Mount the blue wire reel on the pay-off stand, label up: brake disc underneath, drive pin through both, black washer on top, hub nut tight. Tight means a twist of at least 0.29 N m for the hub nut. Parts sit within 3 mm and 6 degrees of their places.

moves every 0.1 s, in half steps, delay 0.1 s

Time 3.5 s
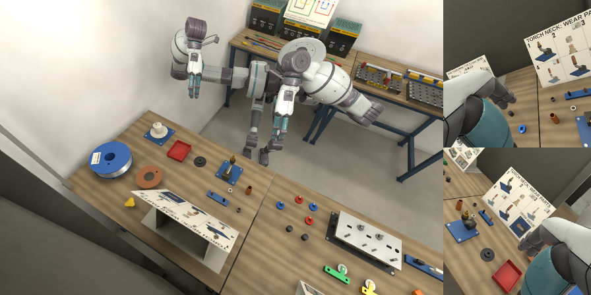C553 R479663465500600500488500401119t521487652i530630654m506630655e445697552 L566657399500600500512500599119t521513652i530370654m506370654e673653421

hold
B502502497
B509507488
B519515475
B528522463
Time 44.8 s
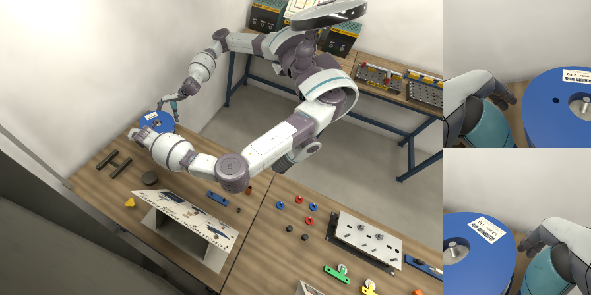C553 R428733482485592463407500538117t521489653i530627654m506627655e514665593 L409732429510592539597500476118t522511653i530373654m506373655e520658336

R449494513498448501500 L545498492502458499500e537512456
R449494508498448501500 L545498492500456500500
R446492503496448502500 L545500497500456500500
R445496499497448499500 L543500498500456500500
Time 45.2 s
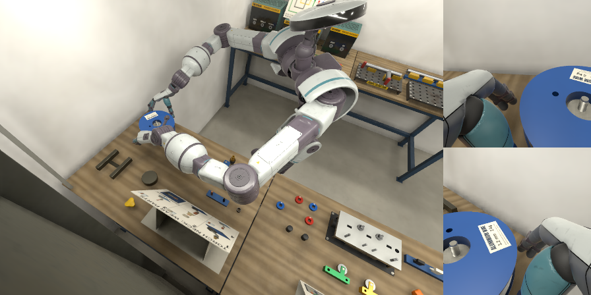C553 R419733483498592460400500507117t521489653i530627654m506627655e514660595 L417732428499591541600500502118t522511653i530373654m506373655e526660329

R445496495498450501500e466462474 L540500501500460500500
R450494492498454501500e461462468 L536500506498462501500
R455494492498460501500e464478466 L534500506497464499500
R459498488498462501500 L536502510499466498500
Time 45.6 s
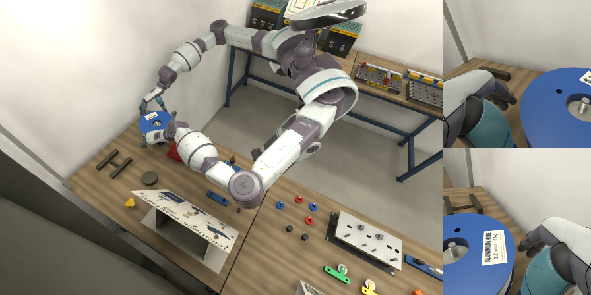C553 R410732482512592461404501473117t521489653i530627654m506627655e508653590 L425731428487591539595501530118t522511653i530373654m506373655e531666326

R462498485498464501500 L532500512499468498500
R475498489498476501500 L519500509499480498500
hold
hold
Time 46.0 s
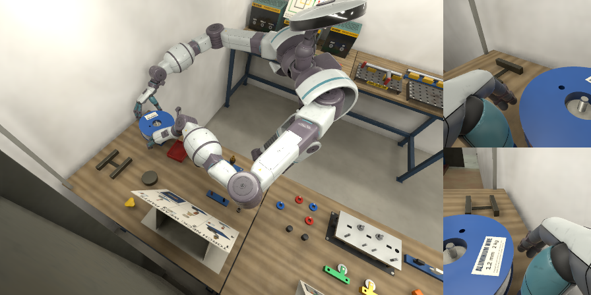C553 R404732480519591464411500454117t521489653i530627654m506627655e502656583 L430731430481591536588500547118t522512653i530373654m506373655e531671328

hold
hold
hold
R502500495t500503500i500497500m500498500 L496500506t500496501i500503500m500501500
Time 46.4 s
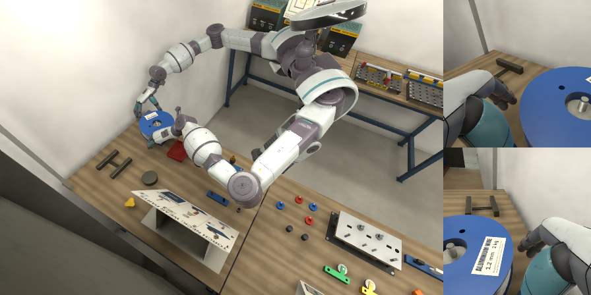C553 R404732480519591464411500454117t521489653i530627654m506627655e502656583 L430731430481591536589500546118t522512653i530373654m506373655e531671329

R504498489t500506500i500493500m500495500 L494500511t500492501i500506500m500505500e489496510
R512496479t500509500i500491500m500492500 L489500525t500489501i500509500m500508500e481498520
R519496469t500505500m500490500 L485500534t500495500i500505500m500511500e476502529
R523496463t500506500i500494500m500495500 L483500539t500497500i500505500m500505500e474506534
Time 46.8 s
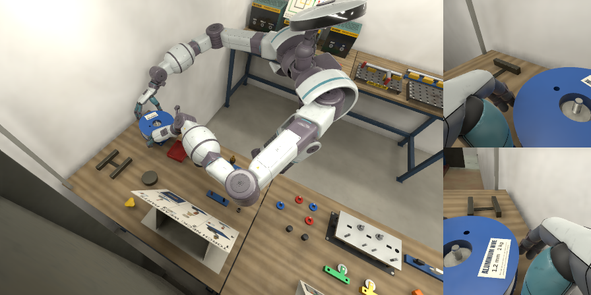C553 R406732477519591464411500454103t521497653i529619654m506621654e502656582 L429732433482591536589500546103t521503654i530381655m506379655e529671330

R522498461500498500500t502501500i501499500m500495500 L483500539t503496500i500501500m500505500e476504533
R523500454t506514502i502490502m500498500 L483500545e475506536
R527502448t509526502i504481502m500494500 L485498549t512493502e474508539
R525500453t513534502i505475503m500493500 L487496543t516486505i504514503m500503500e478506532
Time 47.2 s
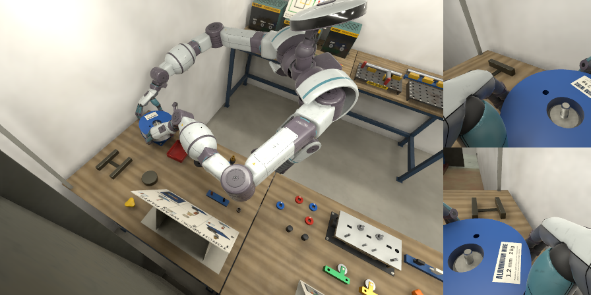C553 R408731473518592465411500455100t504498650i522622653m505615654e501654582 L426731438483592535589499546105t502505650i523374652m506385655e524671336

R523496459497498499500t517532503 L488492536t519473505i506524504m500507500
R525492464497504499500t519528503i508476503m501496500 L484488532502510504500t520461504i506532504m501511499
R530488469497512499500t520524504i508477503m501498500 L480484529501520502500
R533490471496520500500t521522504i508478503e504482509 L475484527501530502500t521462504
